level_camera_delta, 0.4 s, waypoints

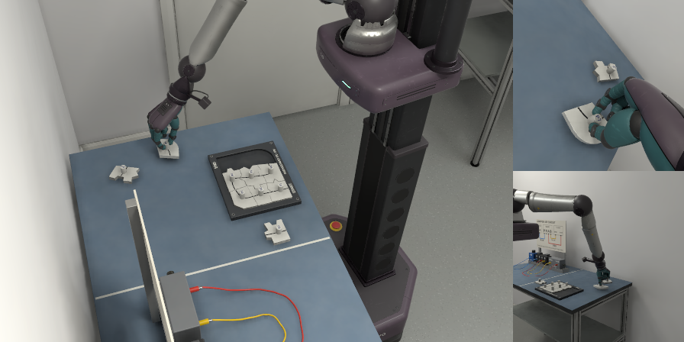R -253 1335 1333, 0 100 0, -80 0 -60, 1, tips 14 37 124, 19 63 124, 7 43 74, -10 40 66, -21 39 60. Camera 1378, 0 74 68, 100 0 0

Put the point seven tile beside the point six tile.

R578439492500494501499t501504499i499497499m500500500r499500500l500500500
